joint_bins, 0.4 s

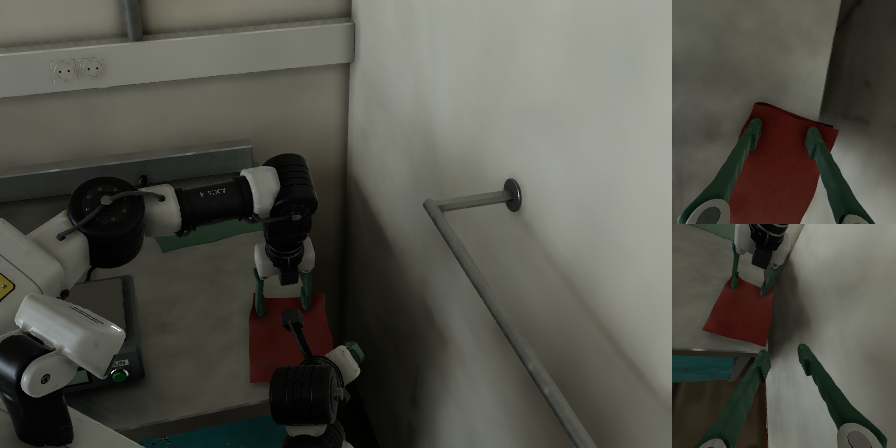R joints 82 20 -61 133 44 -106 -31, 602 -77 997, 77 22 -60, 60 -59 54, 44. L joints 135 -4 -111 41 -83 11 -1, 761 133 901, 16 15 -97, 71 -71 0, 70. Torso joints 328. Camera -129 -471 1878, 70 39 -59, 49 -87 2

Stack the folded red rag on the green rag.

129 128 128 128 128 127 129 90 147 153 120 183 147 132 143 116 127
